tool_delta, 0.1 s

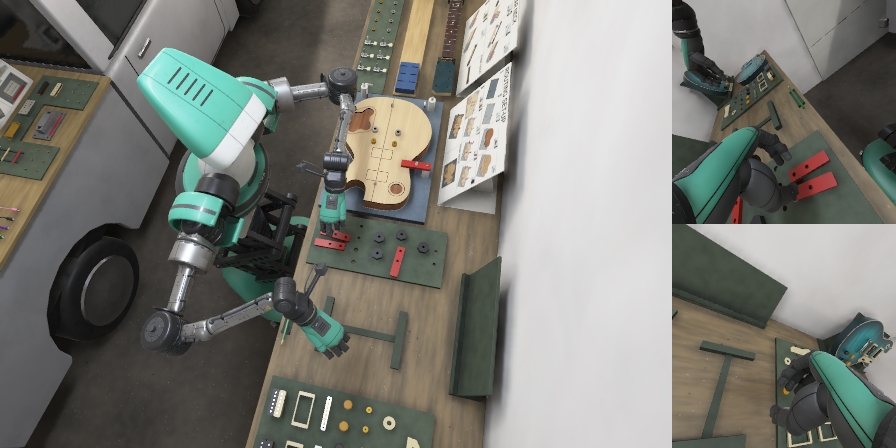R -92 1096 209, 0 100 1, 79 1 -62, 28, tips 15 25 124, 21 68 125, 4 69 125, -12 69 122, -27 71 109. L -111 1192 571, 0 100 1, 19 -1 98, 31, tips 15 -24 124, 24 -70 126, 6 -70 125, -10 -40 66, -21 -39 60. Base. Camera 1303, -7 90 43, 100 8 0

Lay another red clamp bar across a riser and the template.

R500500500500500500501t500500501i499500500m500500500r500501500l500501500 L519478520501500500501t500500500i500500500m500500500r500500499l500500500 B500500500
